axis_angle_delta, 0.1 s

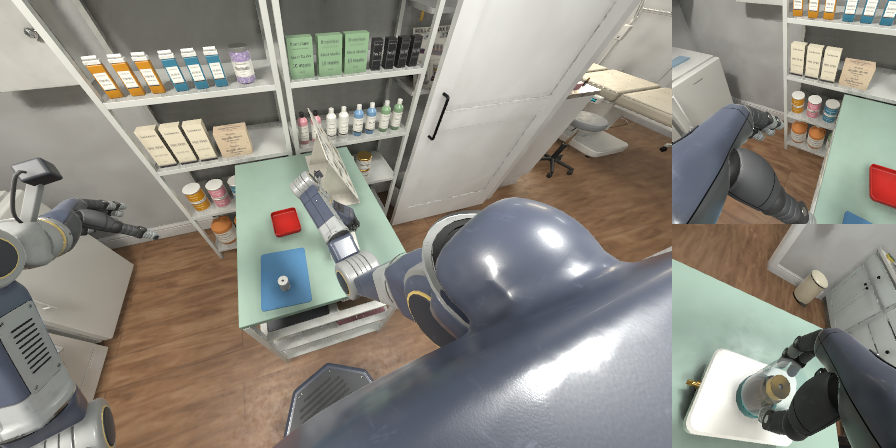R 483 -360 107, 0 0 -100, -63 -77 0, 48, tips 19 15 124, 23 79 125, 5 77 125, -10 40 64, -21 39 58. L 559 114 411, 24 -54 -81, -93 -35 -4, 96, tips 15 12 123, 21 -106 124, 4 -106 125, -13 -107 122, -28 -104 102. Base. Head -36 52. Camera 94 -44 760, 50 -37 -79, -59 -81 0

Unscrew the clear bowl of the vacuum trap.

right position: 0.1 -0.1 -0.1; rotation: 0.00 0.00 1.00 10.0; gripper: 3.3; thumb: -0.3 3.4 -0.9; index: -0.1 -1.9 -0.3; middle: 0.1 -1.6 -0.4; ring: 0.0 0.0 -0.2; little: 0.1 0.0 -0.2
left position: 0.0 0.0 0.0; rotation: 0.91 0.41 0.08 0.1
base: 0.0 0.0 0.0
head: 0.0 -0.1
